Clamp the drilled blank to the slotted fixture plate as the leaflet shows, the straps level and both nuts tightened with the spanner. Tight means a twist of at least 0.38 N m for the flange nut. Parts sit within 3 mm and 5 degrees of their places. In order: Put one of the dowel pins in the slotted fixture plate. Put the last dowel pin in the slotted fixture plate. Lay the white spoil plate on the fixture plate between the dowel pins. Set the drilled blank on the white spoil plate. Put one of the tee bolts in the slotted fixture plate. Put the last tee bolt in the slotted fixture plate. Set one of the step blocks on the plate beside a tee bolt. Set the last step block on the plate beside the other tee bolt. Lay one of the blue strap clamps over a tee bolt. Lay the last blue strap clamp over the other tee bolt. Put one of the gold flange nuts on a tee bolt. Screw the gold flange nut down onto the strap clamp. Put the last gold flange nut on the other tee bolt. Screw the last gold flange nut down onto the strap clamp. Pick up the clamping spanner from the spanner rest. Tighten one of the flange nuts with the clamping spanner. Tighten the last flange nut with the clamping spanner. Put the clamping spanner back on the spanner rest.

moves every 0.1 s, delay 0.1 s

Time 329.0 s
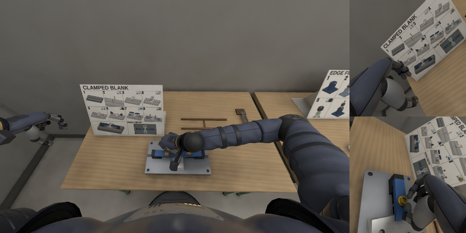C554 R490647309498600499416498554006t516532606i518561608m507544572r490541563l478541557e591585302 L390600307500600500483500401049t515485624i524422625m506421625r490460566l479461560e365555206

Rt495500500i507501500
Rt489502500i510497500
Rt489503500i509496500
Rt494504500i504495500
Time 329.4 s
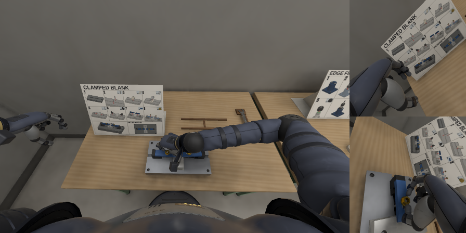C554 R489647308498600499416498554008t511531606i525564608m507544572r490541563l478541557e591586303 L390600307500600500483500401049t515485624i524422625m506421625r490460566l479461560e365555206

Rt501505500i499494499
Rt505507499i496492498
Rt506505499i496494498
hold
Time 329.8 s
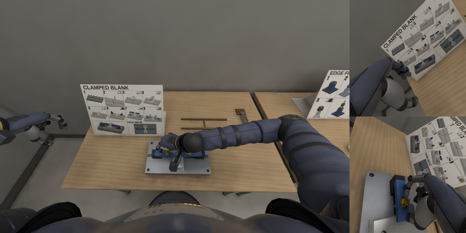C554 R489647308498600499416498554000t507536606i527557608m507544572r490541563l478541557e591586302 L390600307500600500483500401049t515485624i524422625m506421625r490460566l479461560e365555206

Rt505503498i497497498
Rt505503498i496497498
Rt506502498i496498498
Rt507502498i496498498
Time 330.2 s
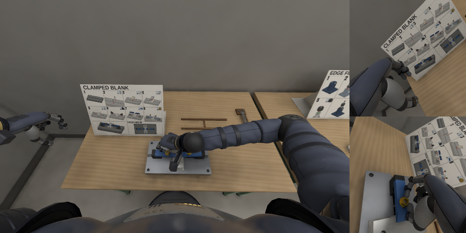C554 R489647308498600499416498554000t510536606i524557608m507544572r490541563l478541557e591586302 L390600307500600500483500401049t515485624i524422625m506421625r490460566l479461560e365555206

Rt507502499i496498499
Rt507502499
Ri498498500
Rt504497500i498504501
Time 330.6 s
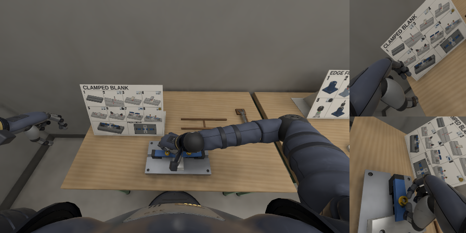C554 R490647309498600499416498555000t514535606i520556607m507544572r490541563l478541557e591585302 L390600307500600500483500401049t515485624i524422625m506421625r490460566l479461560e365555206

Rt504496500i498507501
Rt504495500i498508501
Rt502497500i501505500
Rt496499500i505502500
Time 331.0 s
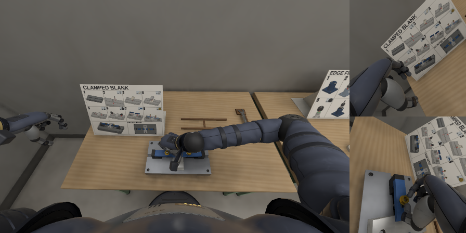C554 R490647309498600499416498554007t517531606i518562609m507544572r490541563l478541557e591585302 L390600307500600500483500401049t515485624i524422625m506421625r490460566l479461560e365555206

Rt490501500i509498500
Rt488503500i510496500
Rt492503500i506495500
Rt498505500i501494499
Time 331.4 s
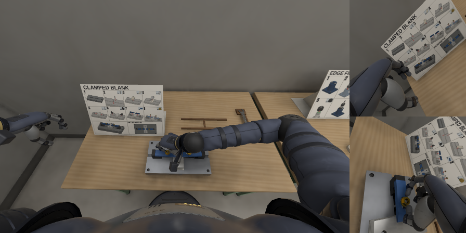C554 R489647308498600499416498554006t507532606i528561609m507544572r490541563l478541557e591586302 L390600307500600500483500401049t515485624i524422625m506421625r490460566l479461560e365555206

Rt504507499i497493498
Rt505507499i496493498
Rt505504499i497496499
Rt505503499i497496499
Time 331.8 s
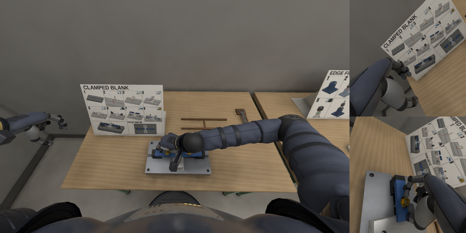C554 R489647308498600499416498554000t508536606i527557608m507544572r490541563l478541557e591586303 L390600307500600500483500401049t515485624i524422625m506421625r490460566l479461560e365555206

Ri496497498
Rt505502498i496497498
Rt506502498i495498498
Rt507502498
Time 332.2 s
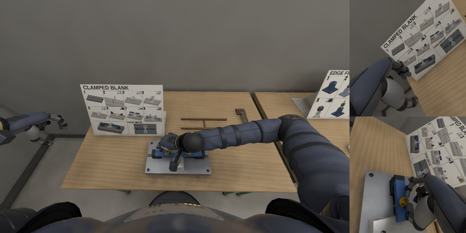C554 R489647308498600499416498554000t510536606i524557609m507544572r490541563l478541557e591586302 L390600307500600500483500401049t515485624i524422625m506421625r490460566l479461560e365555206

Rt507502498i496498498
Rt507502499
hold
Rt504497501i499505502
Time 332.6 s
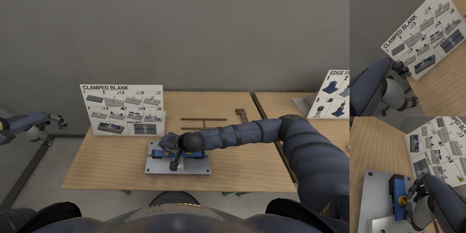C554 R490647309498600499416498555000t515535606i519556607m507544572r490541563l478541557e591585302 L390600307500600500483500401049t515485624i524422625m506421625r490460566l479461560e365555206

Rt504495501i499508502
Rt503495500i499508501
Rt499497499i503505500
Rt493500500i508500500
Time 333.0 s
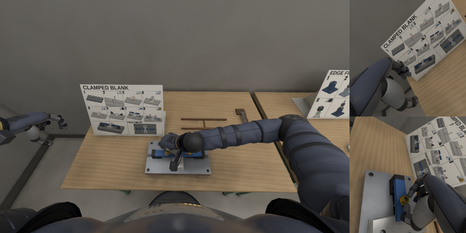C554 R489647308498600499416498554009t518530606i518564609m507544572r490541563l478541557e591586302 L390600307500600500483500401049t515485624i524422625m506421625r490460566l479461560e365555206

Rt489502500i511497500
Rt490504500i508495500
Rt495504500i503494500
Rt501506500i498493499
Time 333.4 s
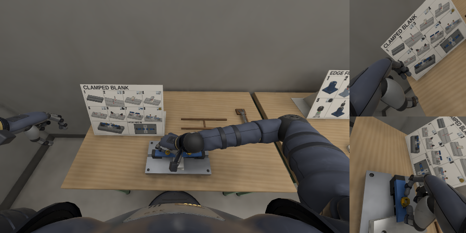C554 R489647308498600499416498554005t506532606i529561609m507544572r490541563l478541557e591586302 L390600307500600500483500401049t515485624i524422625m506421625r490460566l479461560e365555206

Rt505507499i496493498
Rt505505499i496495498
Rt505504499
Rt505503498i496497498
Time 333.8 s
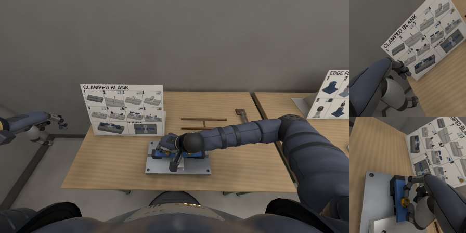C554 R489647308498600499416498554000t508536607i527557609m507544572r490541563l478541557e591586302 L390600307500600500483500401049t515485624i524422625m506421625r490460566l479461560e365555206

Rt506502498i496497498
Rt506502498i496497498
Rt506502498i496497498
Rt506502498i496498498
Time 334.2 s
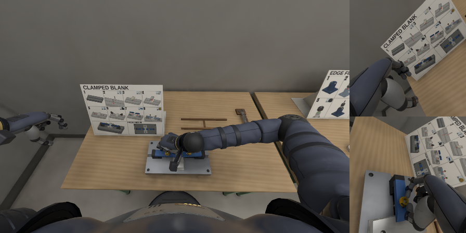C554 R490647309498600499416498554000t512536606i523557608m507544572r490541563l478541557e591586302 L390600307500600500483500401049t515485624i524422625m506421625r490460566l479461560e365555206

Rt507502499
hold
Rt505497501i499504502
Rt504496500i498507502
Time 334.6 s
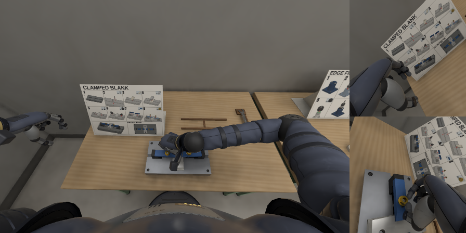C554 R490647309498600499416498555000t515535606i519556607m507544572r490541563l478541557e591585302 L390600307500600500483500401049t515485624i524422625m506421625r490460566l479461560e365555206

Rt504495500i499508501
Rt500497499i501506500
R499501499t494499500i506502500
Rt489502500i510498500
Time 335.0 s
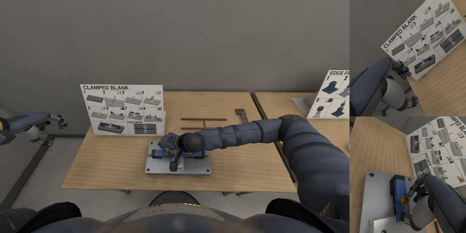C554 R489647308498600499416498554009t517530606i519564608m507544572r490541563l478541557e591586303 L390600307500600500483500401049t515485624i524422625m506421625r490460566l479461560e365555206

Rt489503500i510495500
Rt494504500i506495500
Rt500505500i500494499
Rt504507499i496493498
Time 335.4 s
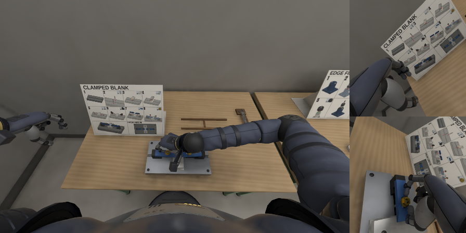C554 R489647308498600499416498554004t506533606i530560608m507544572r490541563l478541557e591586302 L390600307500600500483500401049t515485624i524422625m506421625r490460566l479461560e365555206

Rt505507499i495493498
Rt506505499i496495498
Ri496496498
Rt506503498i496496497
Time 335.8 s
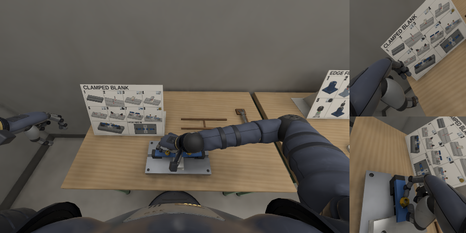C554 R489647308498600499416498554000t507536607i527558609m507544572r490541563l478541557e591586302 L390600307500600500483500401049t515485624i524422625m506421625r490460566l479461560e365555206

Rt507503497i495496497
Rt508502497
Rt508503498i496496498
Rt508503498i496497498
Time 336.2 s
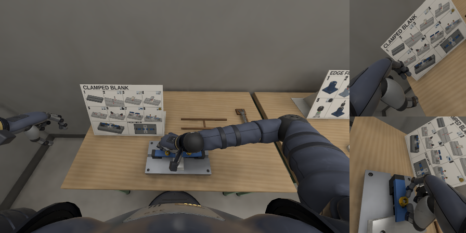C554 R490647309498600499416498555001t511535606i522558608m507544572r490541563l478541557e591586302 L390600307500600500483500401049t515485624i524422625m506421625r490460566l479461560e365555206

Rt508503498
Ri499498499
Rt506496500i499506501
Rt506495500i499508501
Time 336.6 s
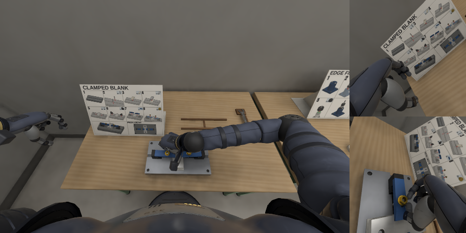C554 R490647309498600500416498555000t513535606i519557607m507544572r490541563l478541557e591585302 L390600307500600500483500401049t515485624i524422625m506421625r490460566l479461560e365555205

Rt504495501
Rt499498500i504503500
Rt492500500i509499500
Rt489502500i511496500
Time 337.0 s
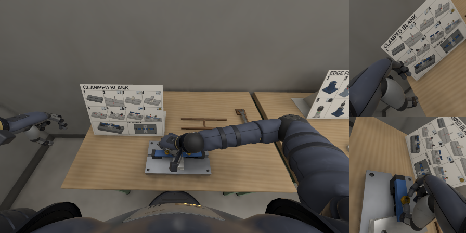C554 R489647308498600499416498554009t515530606i520564608m507544572r490541563l478541557e591586303 L390600307500600500483500401049t515485624i524422625m506421625r490460566l479461560e365555206

Rt491503500i507495500
Rt497505500i502495500
Rt502507500i497494499
Rt505508499i496493498 L500500500
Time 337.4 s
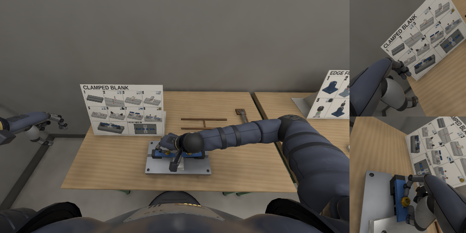C554 R489647308498600499416498554002t506534606i529559608m507544572r490541563l478541557e591586302 L390600307500600500483500401049t515485624i524422625m506421625r490460566l479461560e365555206

Rt505505499i496494498 L500500500
Rt506504498
Rt507504498i496495497
Rt507504498i495495497
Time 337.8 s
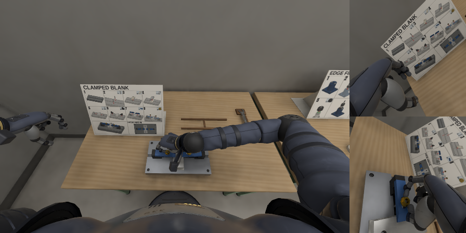C554 R489647308498600499416498554002t507534607i527558610m507544572r490541563l478541557e591586302 L390600307500600500483500401049t515485624i524422625m506421625r490460566l479461560e365555206

Rt508504498i494496497
Rt509504497
Rt509504497i496494497
Rt508505497i497494497
